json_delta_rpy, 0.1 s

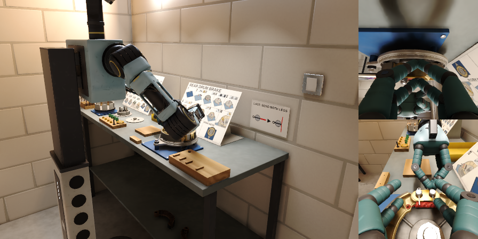R 402 13 115, -4 90 -43, 100 5 0, 54, tips 19 -35 131, 19 35 131, -19 35 131, -19 -34 131. L 430 66 83, 3 -77 -64, 100 4 0, 0, tips 19 4 131, 19 -6 131, -19 -6 130, -19 5 131. Base. Camera -308 -1103 527, 54 79 -29, 82 -57 0

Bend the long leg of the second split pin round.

{"right": {"position": {"x": -0.1, "y": 1.3, "z": -1.0}, "middle": {"middle_x": 0.0, "middle_y": -1.0, "middle_z": 1.0}}}
